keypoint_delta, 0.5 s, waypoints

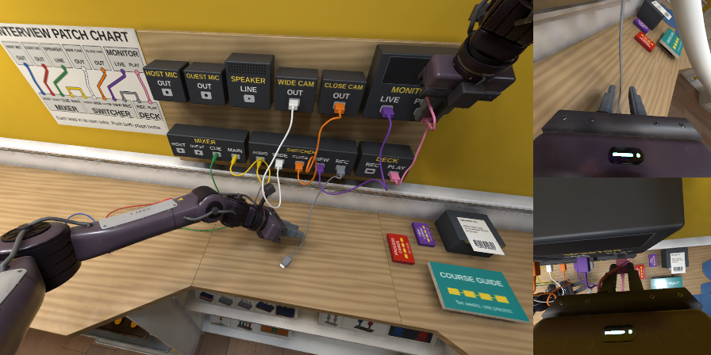R 324 231 420, 7 90 42, 99 0 -17, 19. L 87 580 371, 82 56 7, 32 -35 -88, 24. Base. Head -2 44. Camera 657, 0 70 72, 100 0 0

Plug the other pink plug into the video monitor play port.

R500501504518500495482500502 L500500500 B500500500
